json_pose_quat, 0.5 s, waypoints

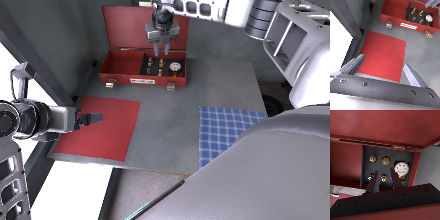R 584 -336 105, 18 -6 -98, -29 -96 0, 30. L 416 30 153, 45 -35 -82, -61 -79 0, 110. Base. Head -33 55. Camera 100 -39 502, 48 -31 -82, -54 -84 0
{"right": {"position": [0.584, -0.336, 0.105], "rotation": [0.016, 0.985, -0.145, 0.095], "gripper": 0.030}, "left": {"position": [0.416, 0.030, 0.153], "rotation": [0.097, 0.902, -0.309, 0.285], "gripper": 0.110}, "base": [0.000, 0.000, 0.000], "head": [-0.576, 0.959]}

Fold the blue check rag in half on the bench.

{"right": {"position": [0.582, -0.334, 0.108], "rotation": [0.015, 0.985, -0.145, 0.094]}, "base": [0.000, 0.000, -0.011], "head": [-0.575, 0.959]}
